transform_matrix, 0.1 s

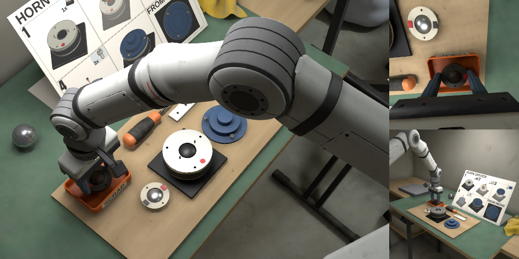R 533 437 46, 0 0 -100, -41 91 0, 57. Camera 0 494 1014, 48 -24 -84, -45 -89 1
matrix: -0.911 -0.412 0.001 0.533 -0.412 0.911 -0.001 0.437 0.000 -0.001 -1.000 0.046; gripper: 0.057

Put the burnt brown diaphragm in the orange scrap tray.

matrix: -0.911 -0.413 0.002 0.533 -0.413 0.911 0.000 0.437 -0.002 -0.001 -1.000 0.034; gripper: 0.051
